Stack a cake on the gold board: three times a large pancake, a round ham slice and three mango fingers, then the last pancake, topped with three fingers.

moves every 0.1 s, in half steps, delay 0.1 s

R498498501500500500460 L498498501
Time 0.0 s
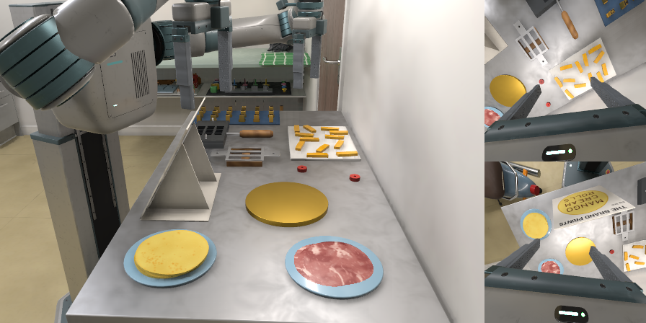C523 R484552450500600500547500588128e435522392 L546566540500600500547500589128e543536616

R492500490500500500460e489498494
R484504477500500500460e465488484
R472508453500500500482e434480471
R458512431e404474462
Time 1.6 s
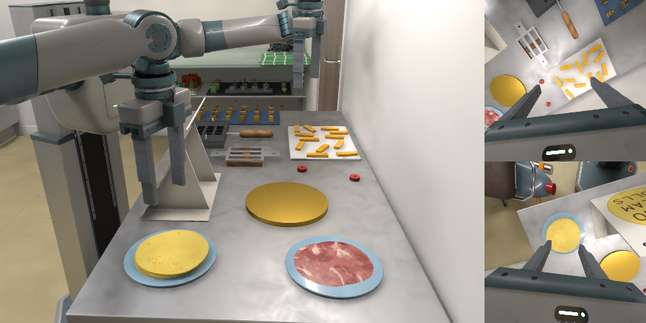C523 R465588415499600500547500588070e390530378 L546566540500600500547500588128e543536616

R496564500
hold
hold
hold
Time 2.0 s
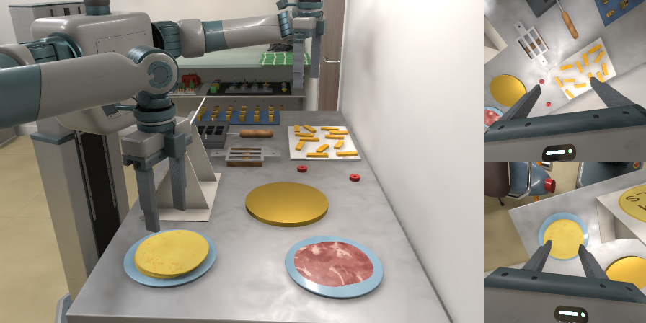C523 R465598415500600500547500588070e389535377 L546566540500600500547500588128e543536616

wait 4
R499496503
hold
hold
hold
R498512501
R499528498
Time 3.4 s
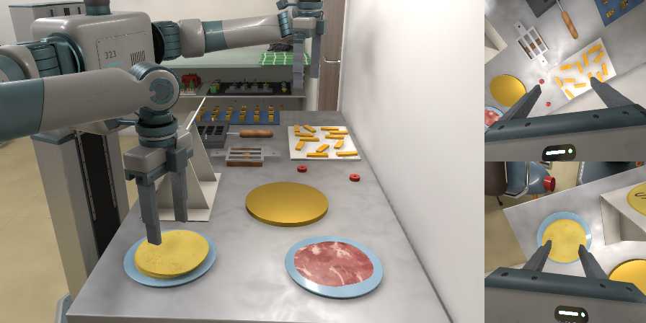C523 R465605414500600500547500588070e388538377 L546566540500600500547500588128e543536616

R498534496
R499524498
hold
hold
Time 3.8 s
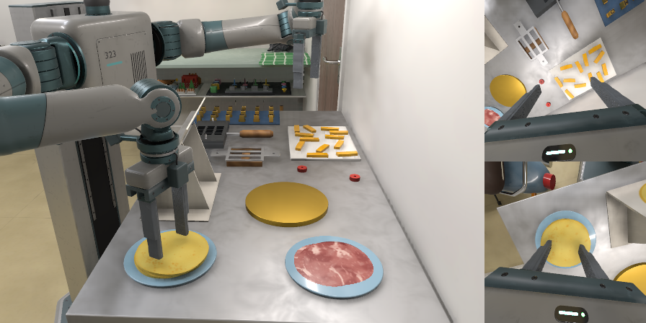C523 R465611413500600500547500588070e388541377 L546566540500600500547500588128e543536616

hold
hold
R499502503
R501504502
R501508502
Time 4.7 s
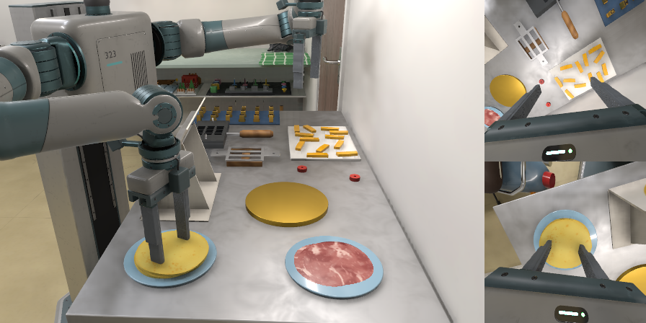C523 R466614413500600500547500588070e388542377 L546566540500600500547500588128e543536616

hold
hold
R498500501
R498502501
hold
hold
R498504501
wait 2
R498502501500500500495
hold
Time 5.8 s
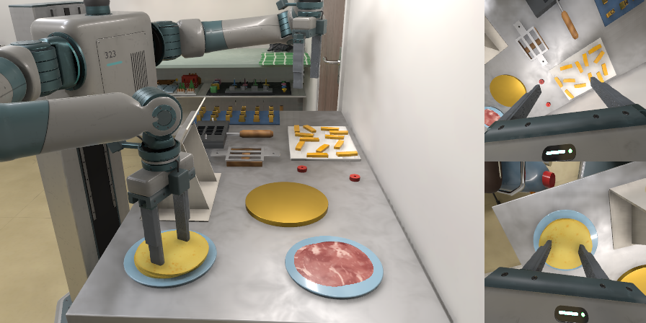C523 R466614413500600500547500588070e388542377 L546566540500600500547500588128e543536616

hold
R499502503500500500495
hold
R499502503500500500495
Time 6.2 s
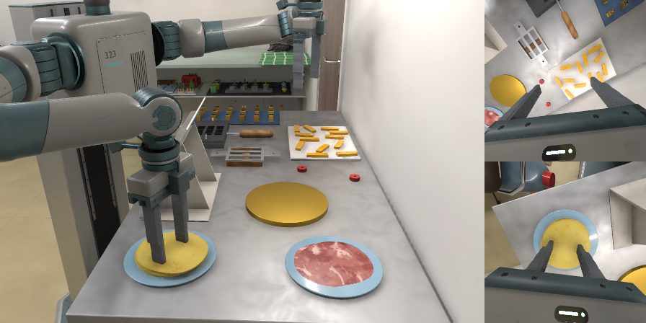C523 R466614413500600500547500588061e388542377 L546566540500600500547500588128e543536616

hold
R498502501500500500495
hold
R498502501500500500495
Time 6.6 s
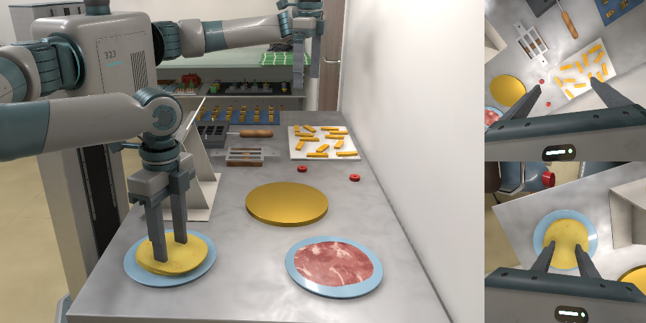C523 R466614413500600500547500588052e388542377 L546566540500600500547500588128e543536616

hold
R498502501500500500497
hold
hold
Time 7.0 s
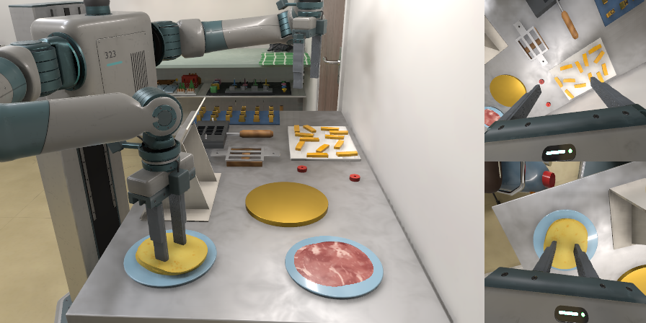C523 R466614413500600500547500588045e388542377 L546566540500600500547500588128e543536616

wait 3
R498502501500500500503
hold
R498500501500500500497
hold
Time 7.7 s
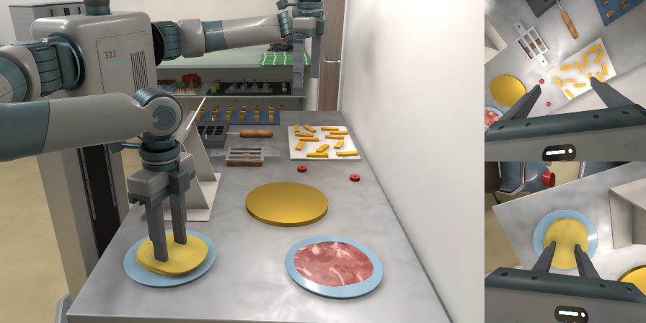C523 R466614413500600500547500588048e388542377 L546566540500600500547500588128e543536616

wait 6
R499498503
hold
hold
hold
R498498501
hold
R498496501
hold
hold
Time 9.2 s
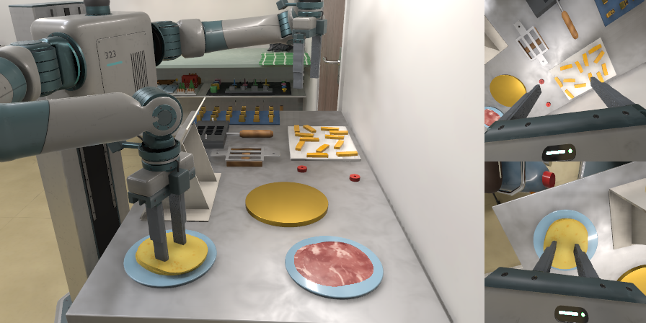C523 R466614413500600500547500588045e388542377 L546566540500600500547500588128e543536616

hold
R499500503
hold
R499502503
R498502501
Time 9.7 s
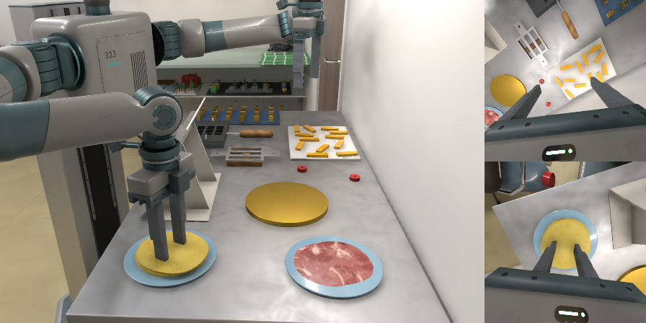C523 R466614413500600500547500588045e388542377 L546566540500600500547500588128e543536616

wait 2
R498502501500500500497
hold
R498500501500500500497
hold
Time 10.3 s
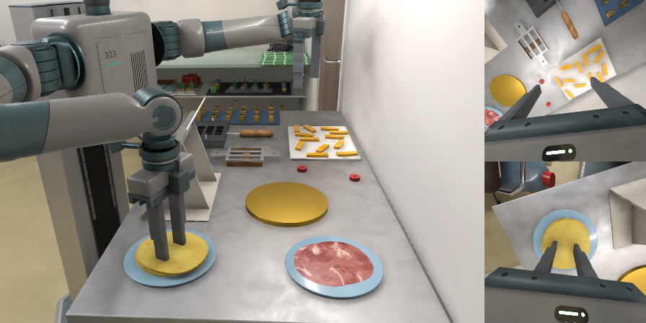C523 R466614413500600500547500588039e388543377 L546566540500600500547500588128e543536616

R498500501500500500497
hold
R498500501500500500497
hold
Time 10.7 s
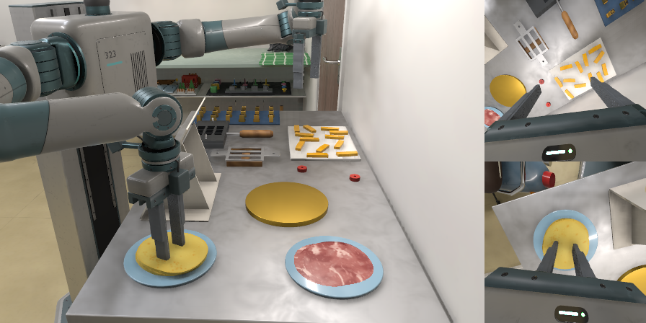C523 R466614413500600500547500588034e388543377 L546566540500600500547500588128e543536616

R499500503500500500497
hold
R499500503500500500497
hold
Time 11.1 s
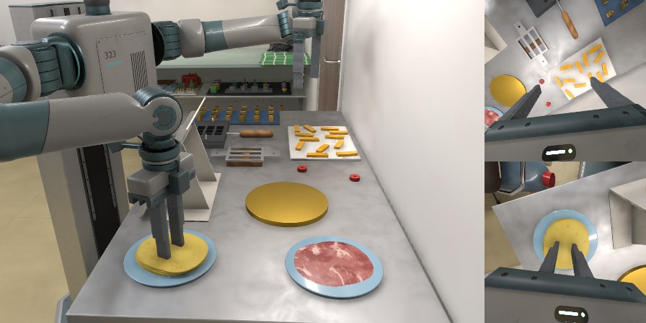C523 R466614413500600500547500588029e388543377 L546566540500600500547500588128e543536616

R498500501500500500497
hold
R498500501500500500497
hold
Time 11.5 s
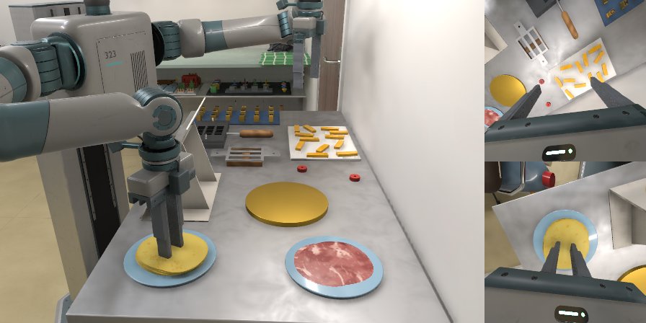C523 R466614413500600500547500588024e388543377 L546566540500600500547500588128e543536616

R498500501500500500497
hold
R498500501500500500497
hold
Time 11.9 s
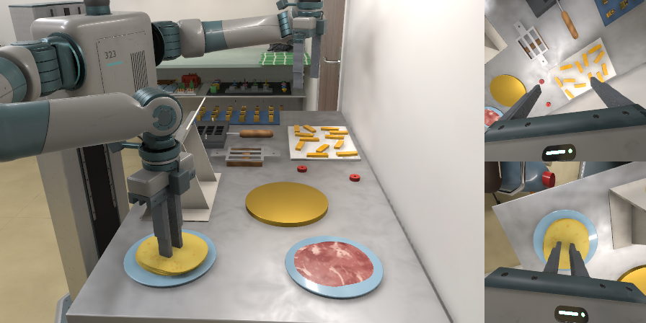C523 R466614413500600500547500588019e388543377 L546566540500600500547500588128e543536616

hold
hold
R498502501
R499504503
R499504503500500500504
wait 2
R498502501500500500497
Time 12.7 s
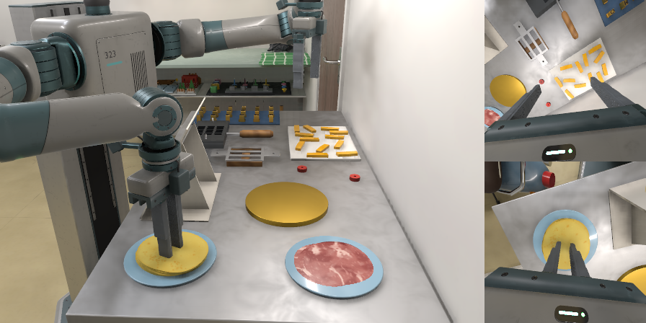C523 R466614413500600500547500588023e388543377 L546566540500600500547500588128e543536616

hold
hold
hold
R498504501500500500497
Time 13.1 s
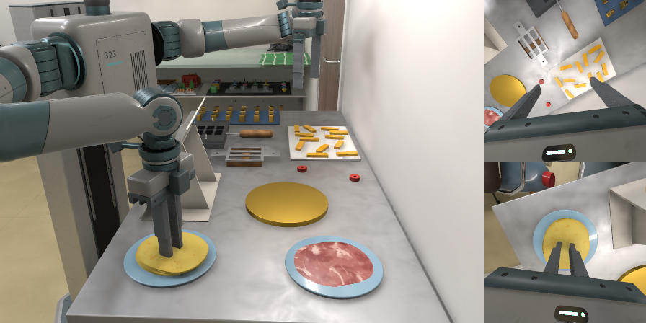C523 R466614413500600500547500588020e388543377 L546566540500600500547500588128e543536616

hold
R498502501500500500497
hold
R498502501500500500497
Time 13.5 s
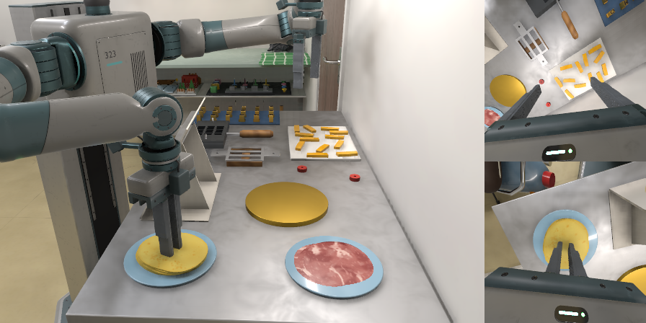C523 R466614413500600500547500588016e388543377 L546566540500600500547500588128e543536616

hold
R498504501500500500497
hold
R498502501500500500497
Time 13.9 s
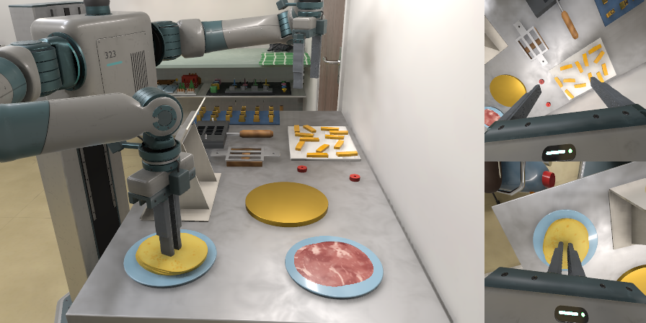C523 R466614413500600500547500588012e388543377 L546566540500600500547500588128e543536616

hold
R498502501500500500497
hold
hold
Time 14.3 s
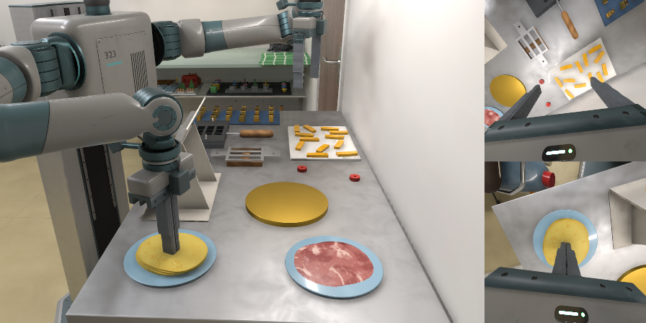C523 R466614413500600500547500589000e388543377 L546566540500600500547500588128e543536616

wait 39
R498500501
R498498501
R498494501
R498488501
R498484501
R498482501e504486500
R498482501
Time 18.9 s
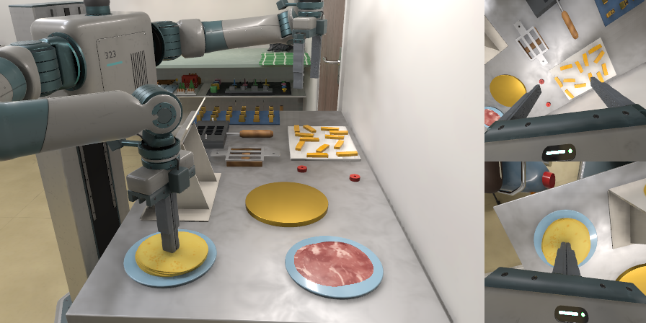C523 R466613413500600500547500588000e388542377 L546566540500600500547500588128e543536616

R498482501
R498486501
R499488503
hold
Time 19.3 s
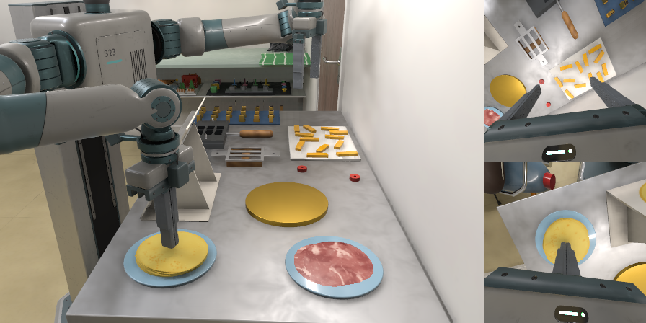C523 R466611413500600500547500588000e388540377 L546566540500600500547500588128e543535617

R499494503
hold
hold
hold
R495498493500500500536
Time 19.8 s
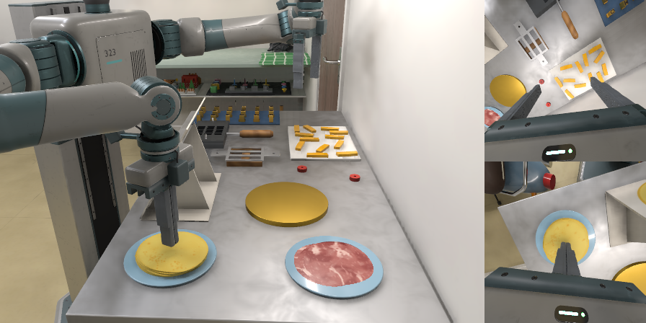C523 R466610413500600500547500589000e388540377 L546566540500600500547500588128e543535617

R490500487
R485500476502500499500
R482502467504500498500
R480502463505500496500
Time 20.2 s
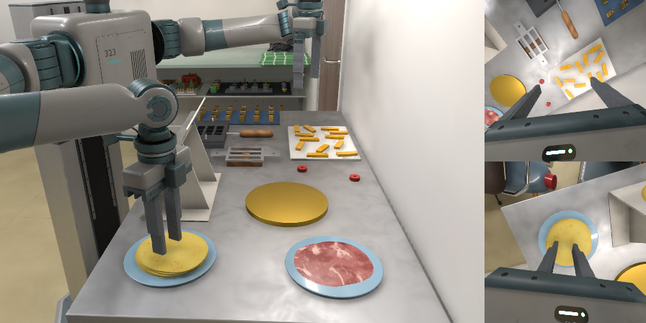C523 R464610410500600501546499589036e386540377 L546566540500600500547500588128e543535617

R482502462
R483504466503500497500
R487508473
R490512480502502499500
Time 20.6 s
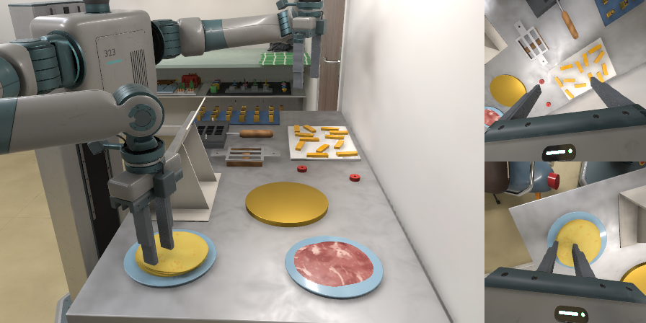C523 R462611404502600503546496588036e380541377 L546566540500600500547500588128e543535617

R494516490
R496514495
R496514500500500500500
hold
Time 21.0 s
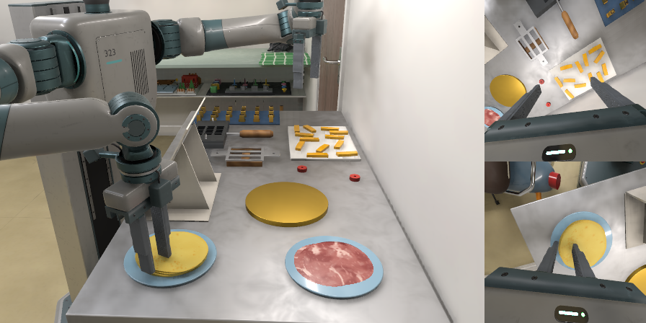C523 R461614402502600504547496588036e377542377 L546566540500600500547500589128e543535617

R498506501
hold
hold
hold
R500500506500500500497
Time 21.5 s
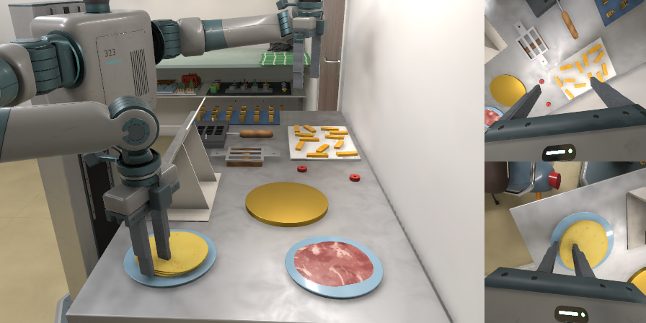C523 R461614402502600504547495588036e377542377 L546566540500600500547500588128e543535617

R505500511
R505500511500500500497
hold
R500500504500500500497
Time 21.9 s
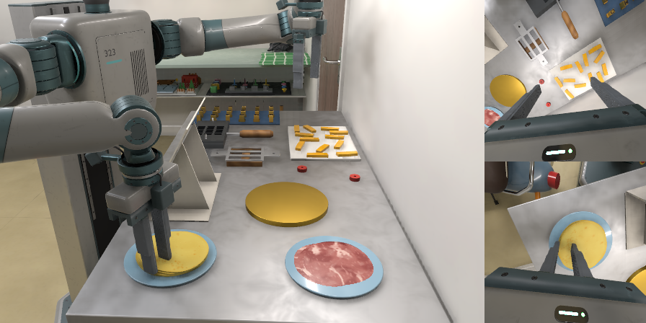C523 R461615403502600504547495588030e378542377 L546566540500600500547500588128e543535617

hold
R499500503500500500497
hold
hold
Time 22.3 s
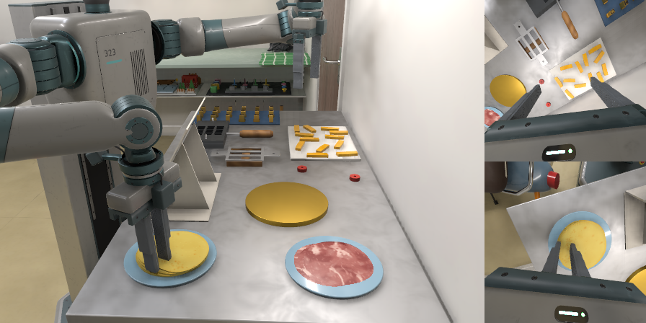C523 R461615404502600504547495588024e378542377 L546566540500600500547500588128e543535617

hold
R500500504502500499497
R501500508503500497500
R501500508503500497497
hold
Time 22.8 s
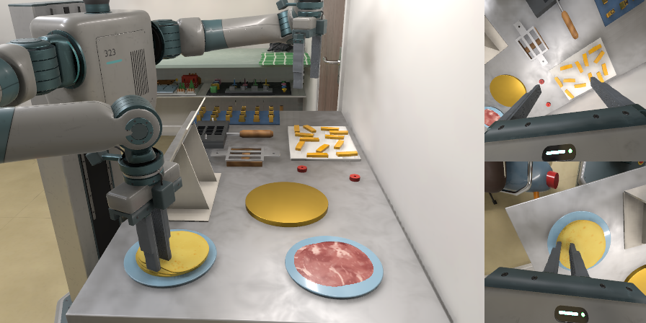C523 R462615404503600505547494588018e378542377 L546566540500600500547500588128e543535617

R500500504502500499497
hold
R499500503500500500497
hold
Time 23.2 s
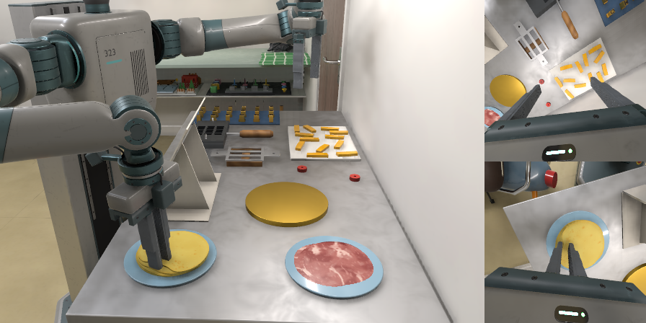C523 R462615405503600506547493588013e378543377 L546566540500600500547500588128e543535617

hold
R500500504500500500497
R502500510
R502500510500500500497
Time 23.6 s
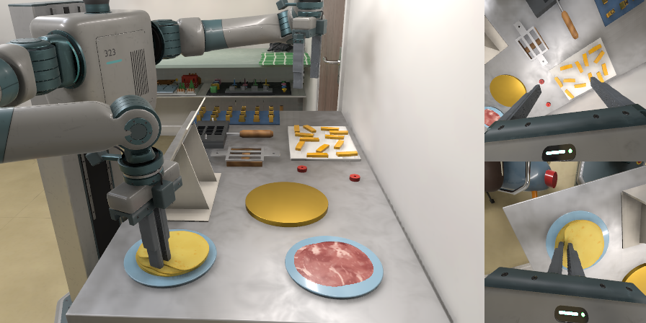C523 R462614405504600506547493588011e378543377 L546566540500600500547500588128e543535617

hold
R500500504500500500497
hold
hold
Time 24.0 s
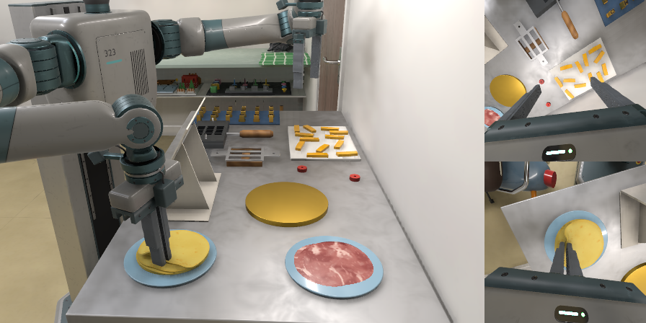C523 R463614406504600506547493588006e379543377 L546566540500600500547500588128e543535617

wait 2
R499498503498500501506
R499494503
R500488504
R500482504496500502500
R500476506
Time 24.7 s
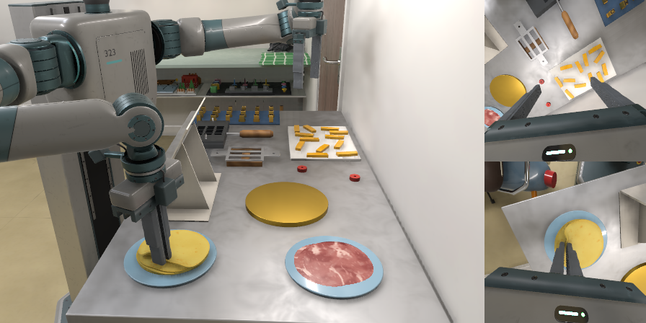C523 R463614406503600506547494588006e379542377 L546566540500600500547500588128e543535617

R500470506495500504500
R501468508495500504500
R501468508495500504500
R500470506494500502500
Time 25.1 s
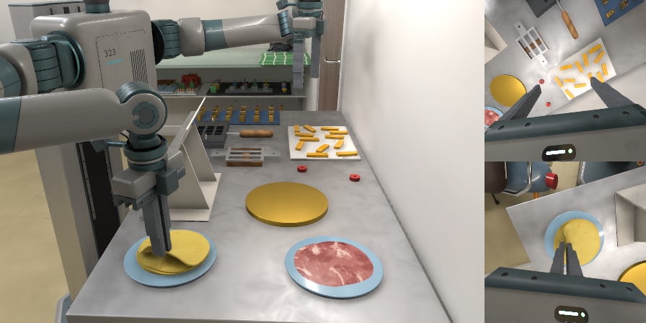C523 R463610407502600503547496588006e381541377 L546566540500600500547500588128e543535617

R500472504494500502500
R500478504
R500482504
R502488504498500501500
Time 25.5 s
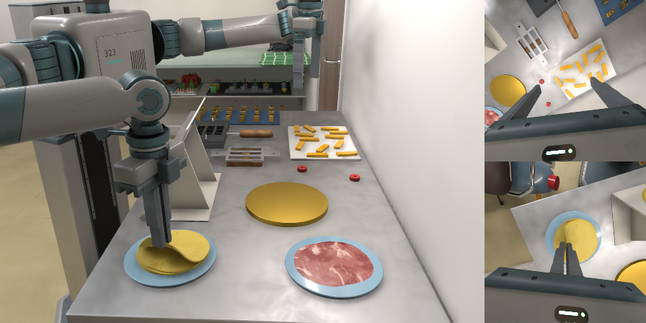C523 R463606407500600501547499588006e383540377 L546566540500600500547500588128e543535617

hold
hold
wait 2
R500492504
R501484508e512486502
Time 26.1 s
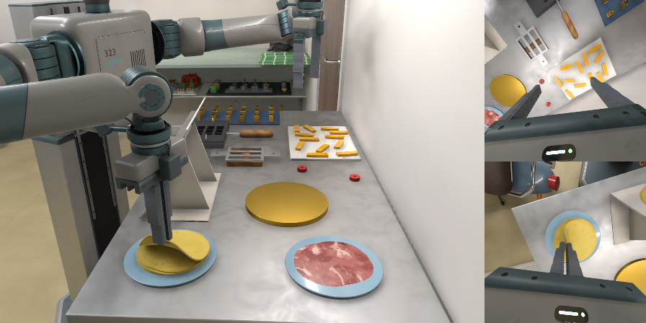C523 R463605407500600500547500588006e384539377 L546566540500600500547500588128e543535617

R505472513
R508462518
R509448522
R511438526
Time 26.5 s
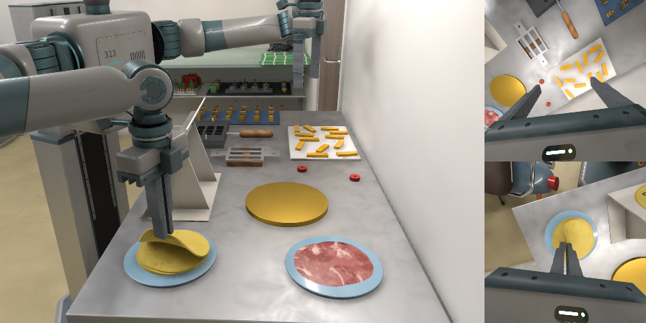C523 R464601409500600500547500588006e386536377 L546566540500600500547500589128e543536616

R513426527
R515418526
R520412522
R527412517
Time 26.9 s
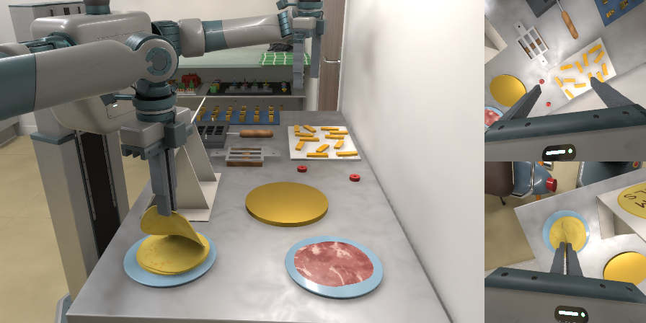C523 R466591413500600500547500588006e389533377 L546566540500600500547500589128e543536616

R543424510
R562442504e568466513
R575464499
R585478497
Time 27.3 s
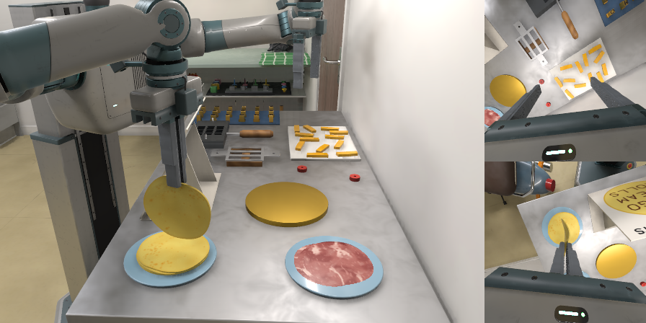C523 R472579414500600500547500588006e397527379 L546566540500600500547500588128e543536616

R588490498
R590494503
R591496514
R590496527
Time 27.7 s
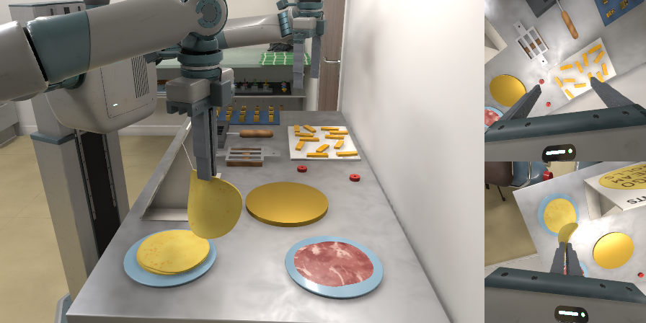C523 R486577414499600501547500588006e409525381 L546566540500600500547500588128e543535617

R581496544
R573498556e585488536
R563498567
R555500574
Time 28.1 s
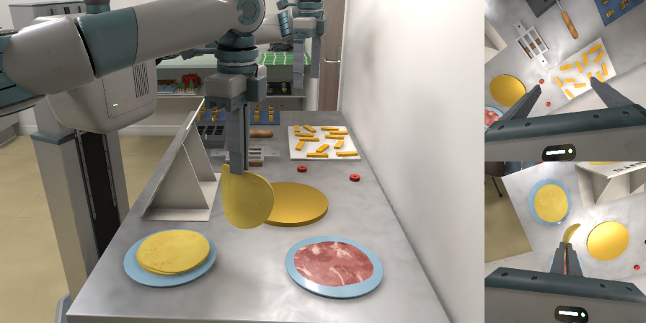C523 R500576419499600500547500588006e423524386 L546566540500600500547500588128e543535617

R549500579
R546500583
R544502584
R544502584
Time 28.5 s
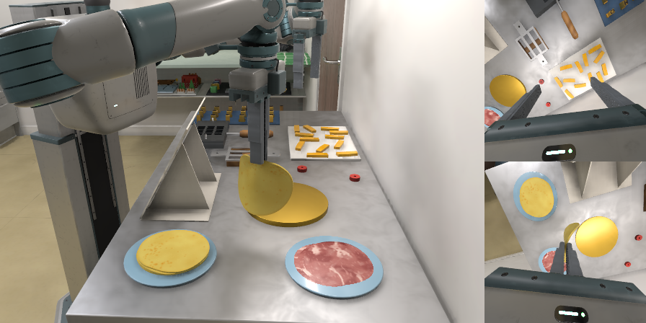C523 R508577431500600500547500588006e434522392 L546566540500600500547500588128e543536616

R542504584
R542502584
R543502586e567492552
R543502586
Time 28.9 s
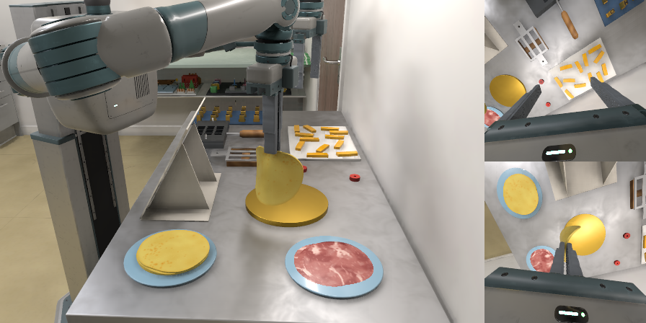C523 R516577444500600500547500588006e445522399 L546566540500600500547500589128e543536616

R543502586
R541500582
R538500575
R532500565
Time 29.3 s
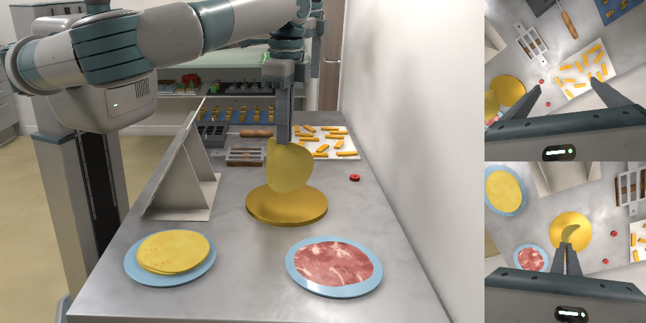C523 R523578457500600500547500588006e455520407 L546566540500600500547500589128e543535617

R524502551
R515500535
R507500521
hold
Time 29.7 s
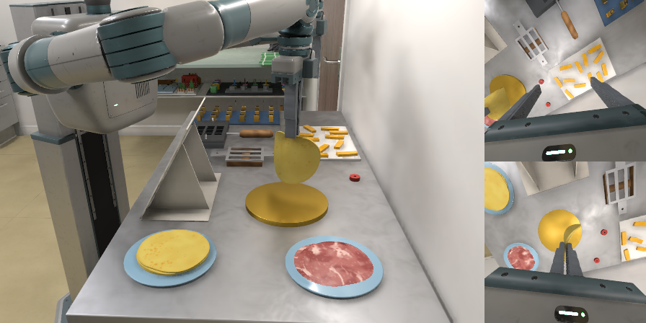C523 R527578466500600500547500588006e461520414 L546566540500600500547500588128e543535617

hold
R498498501
hold
hold
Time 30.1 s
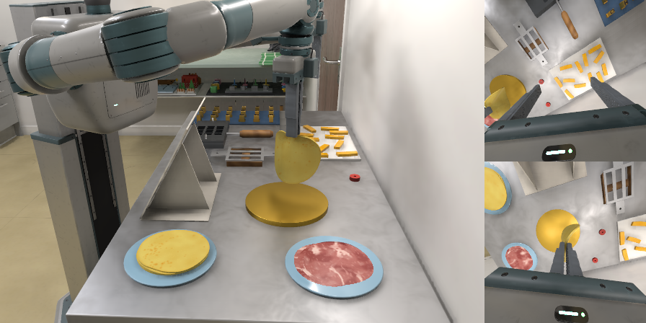C523 R528579468500600500547500588006e462520415 L546566540500600500547500588128e543535617

hold
hold
R497498497
hold
